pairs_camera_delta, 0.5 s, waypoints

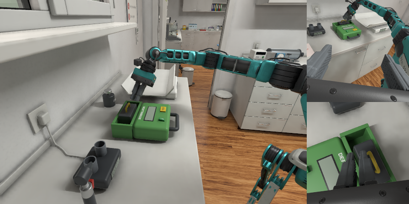R -80 -18 715, -39 92 -5, -90 -36 25, 11. L 523 -22 232, -67 -7 73, 72 -30 63, 94. Camera 468, 1 -89 -46

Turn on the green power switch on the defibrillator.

R: position x=+44 y=+12 z=-20 rotation rx=-3.5 ry=+20.0 rz=+6.2 grip=-11 | L: position x=+0 y=+0 z=+0
